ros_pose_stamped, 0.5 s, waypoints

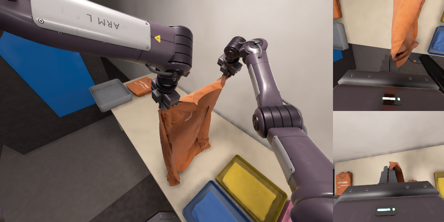R 784 -348 501, 48 -27 -83, -77 -59 -25, 3. L 504 17 502, 22 13 -97, -78 -58 -25, 3. Base. Head 0 45. Camera 142 -1 846, 70 0 -71, 0 -100 0
right_pose: {position: {x: 0.7837, y: -0.3477, z: 0.5010}, orientation: {x: 0.845, y: -0.451, z: 0.288, w: 0.008}}
right_gripper: {position: 0.0026}
left_pose: {position: {x: 0.5038, y: 0.0172, z: 0.5022}, orientation: {x: -0.885, y: 0.447, z: -0.070, w: 0.108}}
left_gripper: {position: 0.0028}
base: {forward: 0.0000, left: 0.0000, turn_left: 0.000}
head: {pan: -0.001, tilt: 0.785}

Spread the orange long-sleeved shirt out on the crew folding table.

right_pose: {position: {x: 0.7816, y: -0.3525, z: 0.5037}, orientation: {x: 0.842, y: -0.453, z: 0.292, w: 0.008}}
right_gripper: {position: 0.0041}
left_pose: {position: {x: 0.4990, y: 0.0170, z: 0.5037}, orientation: {x: -0.885, y: 0.446, z: -0.068, w: 0.111}}
left_gripper: {position: 0.0011}
base: {forward: 0.0479, left: 0.0367, turn_left: -0.005}
